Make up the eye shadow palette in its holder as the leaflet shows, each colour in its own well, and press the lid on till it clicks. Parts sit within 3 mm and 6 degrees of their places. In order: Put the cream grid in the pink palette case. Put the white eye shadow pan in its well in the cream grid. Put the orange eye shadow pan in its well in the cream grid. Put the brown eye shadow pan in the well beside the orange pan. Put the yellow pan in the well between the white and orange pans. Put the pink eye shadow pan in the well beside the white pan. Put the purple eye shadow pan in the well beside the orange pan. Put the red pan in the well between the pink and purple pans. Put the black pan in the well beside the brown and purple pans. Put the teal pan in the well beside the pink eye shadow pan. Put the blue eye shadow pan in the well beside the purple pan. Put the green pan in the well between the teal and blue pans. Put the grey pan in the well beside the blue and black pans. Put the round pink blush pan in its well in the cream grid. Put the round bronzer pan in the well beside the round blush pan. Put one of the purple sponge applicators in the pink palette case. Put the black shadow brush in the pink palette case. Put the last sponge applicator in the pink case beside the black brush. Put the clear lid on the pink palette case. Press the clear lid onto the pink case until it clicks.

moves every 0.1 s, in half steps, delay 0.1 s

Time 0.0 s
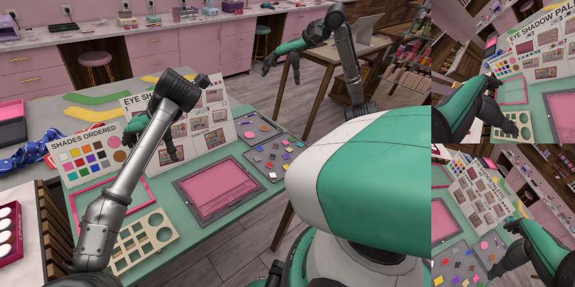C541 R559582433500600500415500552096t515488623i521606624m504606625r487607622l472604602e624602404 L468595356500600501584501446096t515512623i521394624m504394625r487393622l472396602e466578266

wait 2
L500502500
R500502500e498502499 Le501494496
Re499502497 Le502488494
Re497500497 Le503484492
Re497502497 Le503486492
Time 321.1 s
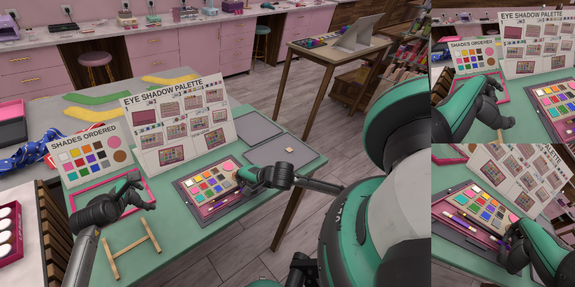C541 R531660374496600507447491584000t518536606i519555608m507545565r490542557l479541553e630624338 L455637349546582535560501420045t515494624i515413626m506456574r490460566l478461559e472584233

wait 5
R500500500500496500500
R500502500500494500500
hold
R502502501
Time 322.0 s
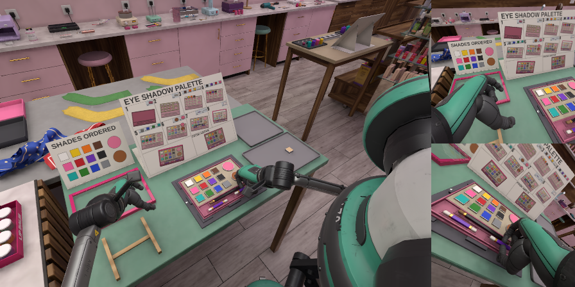C541 R531660374495600507445491583000t518536606i519555608m507545565r490542557l479541553e631624339 L455637349546582535560501420045t515494624i515413626m506456574r490460566l478461559e472584233

R500502500
hold
hold
hold
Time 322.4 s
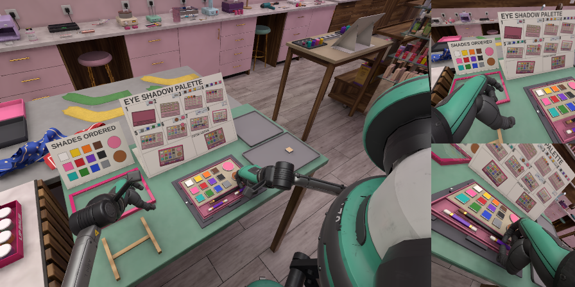C541 R531661374495600507445491583000t518536606i519555608m507545565r490542557l479541553e631624339 L455637349546582535560501420045t515494624i515413626m506456574r490460566l478461559e472584233

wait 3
Rt500502499i501497498
Rt500501500i500499500
Rt500499500i500501500
Rt500498500i499502500
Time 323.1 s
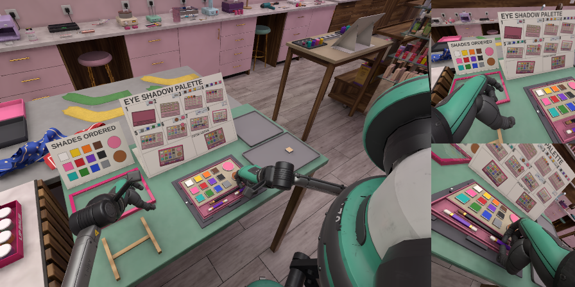C541 R531661374495600507445491583000t518536606i519555608m507545565r490542557l479541553e631624339 L455637349546582535560501420045t515494624i515413626m506456574r490460566l478461559e472584233

Rt500498500i500502500
Rt500498500i500502500
Ri500503500m500499502r500499502l500499501
Rt500501500m500499505r500499504
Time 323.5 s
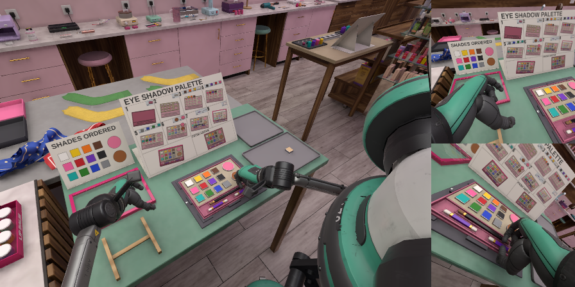C541 R531661374495600507445491583003t518534606i518558608m507545565r490542557l479541553e631624339 L455637349546582535560501420045t515494624i515413626m506456574r490460566l478461559e472584233

Rt500501500m500500506l501498503
Rm500500506l500499505
Rm499500504r500500502l500500504
Rm499499503r500500502
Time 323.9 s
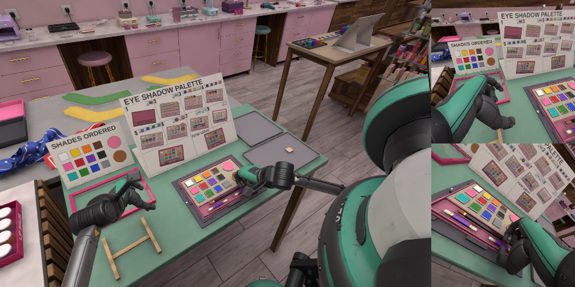C541 R531661374495600507445491583003t518534606i518560608m507544571r490541561l479539556e631624339 L455637349546582535560501420045t515494624i515413626m506456574r490460566l478461559e472584233

Rr500500502l501500502
Rm500500501r500500502
Rr500500502
Rr500500502
hold
R500498500r500499501
R500494500
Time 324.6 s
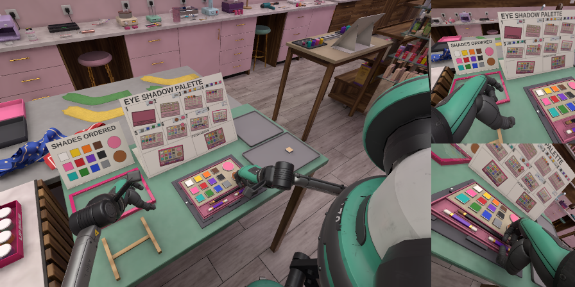C541 R531661374495600507445491583003t518534606i518560608m506543574r490541565l479539559e631624339 L455637349546582535560501420045t515494624i515413626m506456574r490460566l478461559e472584233

R500490500
R501484503
R502480505t500495501i499504500
R504480512497498497500t500494502i499506499
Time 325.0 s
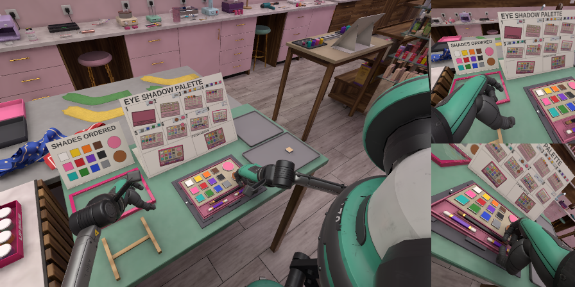C541 R531659375495600507445491583003t518534606i518560608m506543574r490540566l479539559e631624339 L455637349546582535560501420045t515494624i515413626m506456574r490460566l478461559e472584233

R506482519493498495500t500496500i499503499
R507484522493500495500t499494500i499506500
R507486517493500495500t499496499i499503500
R505488515495500496500t499492501i499507500
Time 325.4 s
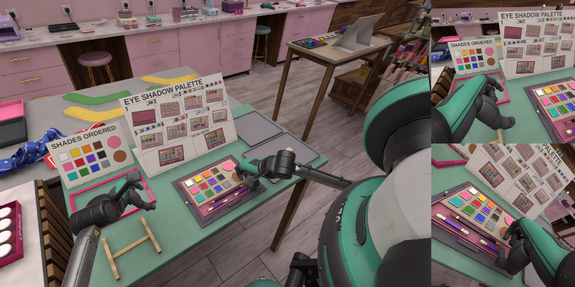C541 R532655378498600504444495583011t518528607i517566608m506544574r490540566l479539559e630624342 L455637349546582535560501420045t515494624i515413626m506456574r490460566l478461559e472584233

R504490512497500497500t500497500i500503500
R505494508t499495500i499505500
R504496506498500499500
hold
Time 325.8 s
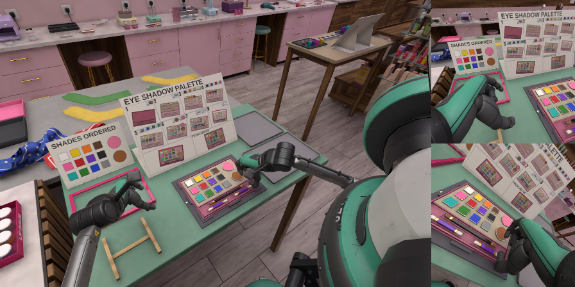C541 R533654380500600501444499583021t517522607i517572608m506544574r490540566l479539559e629624343 L455637349546582535560501420045t515494624i515413626m506456574r490460566l478461559e472584233

hold
hold
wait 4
R499502496t501504500i501495500
R499504491502500501500t501509500i501490500
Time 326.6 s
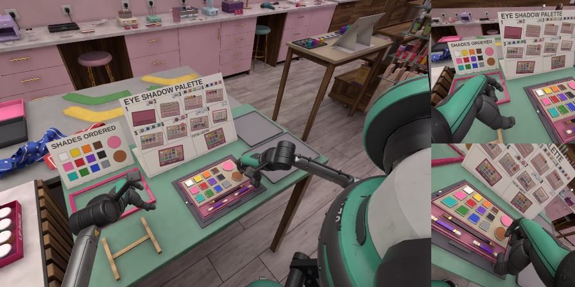C541 R534653381500600501444499583024t516519607i516574608m506544574r490540566l479539559e629624344 L455637349546582535560501420045t515494624i515413626m506456574r490460566l478461559e472584233

R501508485504500501500t501511500i501489500
R501510479505500504500t501509500i501495500
R500512477505500504500t500501499i500499499
R500512477505500504500t500497499i501497499m500500498r500500499l500500499
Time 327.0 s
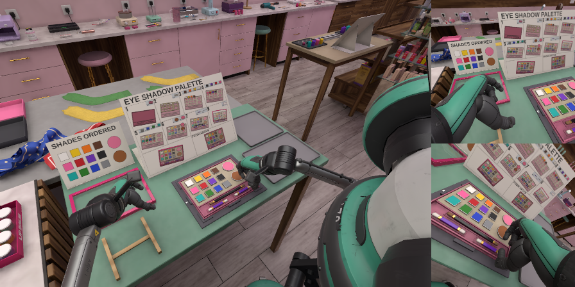C541 R534655379499600502444498583010t517529607i518564608m506544574r490540566l479539559e631624342 L455637349546582535560501420045t515494624i515413626m506456574r490460566l478461559e472584233

R499514478505500504500t500497500i500498500m500500501r499500500l499500500
R499512478505500504500t500502500m500500501l500500501
R499512485t501504500r500500501l500500501e510496497
R499512491504500501500t500501499i500498499
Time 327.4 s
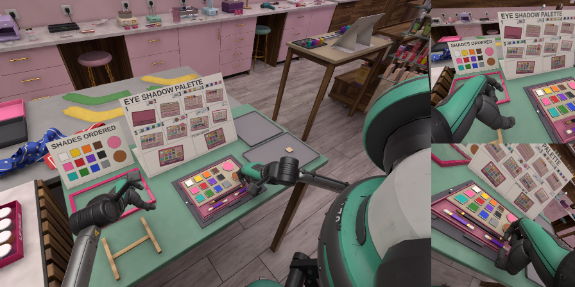C541 R533658373496600506444493583009t517529607i518562608m506543574r490540566l478539559e633623338 L455637349546582535560501420045t515494624i515413626m506456574r490460566l478461559e472584233

R499512496t501502498i501495498m500500497r500501498l500501498
R501508498t500499500i500499500m500501500r500501500l501500500
R501504498t500502500i500498500m500500499r500500499l500500499
Rt500501501i500502501m500500502r500500501l500500501
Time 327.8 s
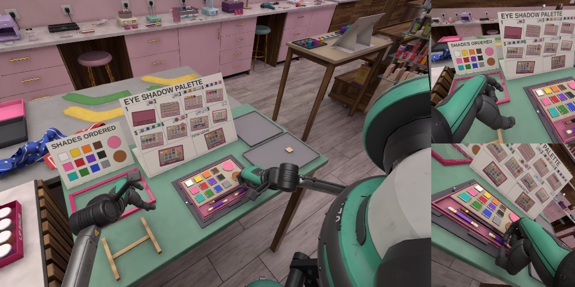C541 R533660372495600508444491582005t518531605i518560607m506543573r490540565l479539559e634623338 L455637349546582535560501420045t515494624i515413626m506456574r490460566l478461559e472584233

hold
Rr500500501
hold
R500500500
R500502500
R500504500
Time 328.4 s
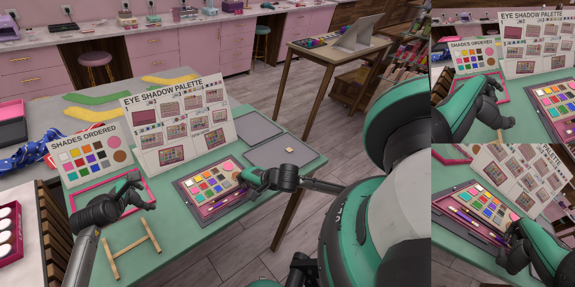C541 R533660372495600508444491582005t518532606i518561608m506543574r490540566l479539560e634623338 L455637349546582535560501420045t515494624i515413626m506456574r490460566l478461559e472584233

R500504500
R500504500
R500504500
R499504502
